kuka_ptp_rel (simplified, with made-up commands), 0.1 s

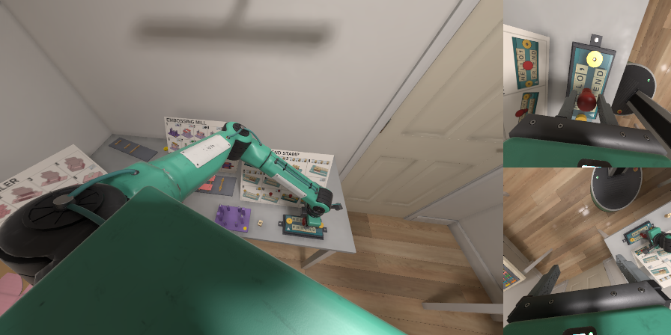R joints 47 77 -24 127 -83 114 -134, 406 -412 494, 0 0 -100, 0 100 0, 110. L joints 70 7 -113 84 70 -64 -162, 484 -48 75, -1 0 -100, -93 -37 1, 41. Torso joints 842. Base. Head 29 52. Camera 121 33 827, 54 30 -78, 48 -88 0

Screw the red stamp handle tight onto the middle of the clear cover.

L: PTP_REL {A1 -0.21, A2 0.09, A3 0.34, A4 0.04, A5 -0.34, A6 -0.33, A7 2.80}
L: GRIP(47.2)
